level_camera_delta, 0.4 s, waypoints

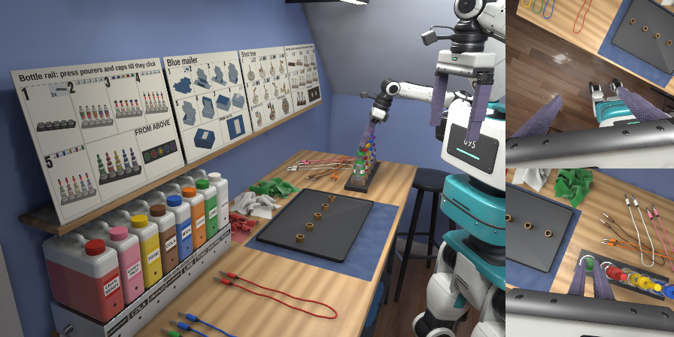R 469 460 1585, -33 94 9, 26 0 97, 15. L 456 210 855, 0 100 0, -12 0 99, 128. Base. Camera 1548, 0 34 94, 100 0 0

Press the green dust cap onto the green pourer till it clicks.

R500504500500500501517 L500500500 B500500500
